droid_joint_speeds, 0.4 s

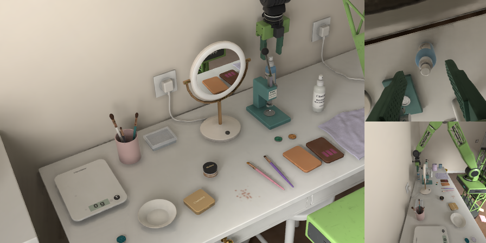R joints 8 32 111 1 35 -9, 785 -103 146, 5 0 -100, 0 -100 0, 57. Torso joints 537. Base. Camera -475 845 1019, 74 -33 -59, -47 -88 -9

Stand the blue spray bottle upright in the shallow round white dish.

[0.00, 0.16, 0.09, 0.01, -0.25, -0.01, 0.39, 0.000, 0.000, 0.000, 0.000]
